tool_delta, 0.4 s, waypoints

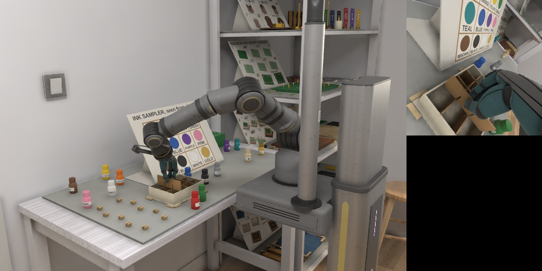R -131 480 1257, -6 100 2, 48 1 88, 0, tips 15 36 102, 17 47 103, 4 45 101. Base. Camera 559, -1 25 97, 100 2 0

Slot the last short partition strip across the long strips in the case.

R500500506500500500500t501512495i500492496m500495497 B500500500
